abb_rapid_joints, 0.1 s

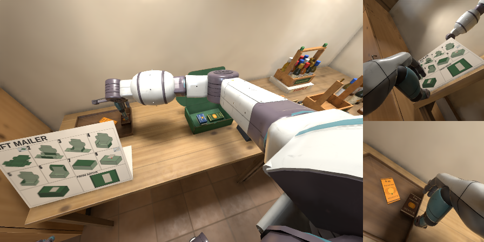R joints 89 32 -81 89 36 -78 78, 835 -96 872, -2 1 -100, 96 -29 -2, 84, tips 21 6 153, 30 110 155, 6 110 155. L joints -33 31 9 127 27 25 -1, 387 319 847, 84 -18 -51, -49 11 -86, 44, tips 21 -26 153, 30 -90 155, 6 -90 155. Torso joints 488. Base. Head -35 49. Camera 175 -44 1449, 53 -37 -76, -57 -82 0
T_ROB_R: MoveAbsJ [89.2,31.7,-80.9,89.3,35.8,-77.6,78.4], vmax, fine, tool0;
T_ROB_R: g_MoveTo 84.0;
T_ROB_R: Set_thumb [21.4,5.8,153.3];
T_ROB_R: Set_index [29.9,110.0,154.6];
T_ROB_R: Set_middle [5.7,110.4,154.6];
T_ROB_L: MoveAbsJ [-32.9,31.0,8.9,126.7,26.9,25.2,-0.8], vmax, fine, tool0;
T_ROB_L: g_MoveTo 43.8;
T_ROB_L: Set_thumb [21.1,-26.1,153.4];
T_ROB_L: Set_index [29.7,-90.3,155.0];
T_ROB_L: Set_middle [5.9,-90.4,154.8];
Set_torso [487.7];
Set_base [0.0,0.0,0.0];
Set_head [-35.0,49.4];

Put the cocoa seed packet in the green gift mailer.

T_ROB_R: MoveAbsJ [88.9,29.2,-81.3,86.5,34.0,-76.5,79.1], vmax, fine, tool0;
T_ROB_R: g_MoveTo 84.7;
T_ROB_R: Set_thumb [21.6,5.6,153.2];
T_ROB_R: Set_index [29.9,109.8,154.6];
T_ROB_R: Set_middle [5.7,111.0,154.6];
T_ROB_L: MoveAbsJ [-33.0,31.1,8.9,126.8,26.9,25.3,-0.7], vmax, fine, tool0;
T_ROB_L: g_MoveTo 43.9;
T_ROB_L: Set_thumb [21.2,-26.0,153.4];
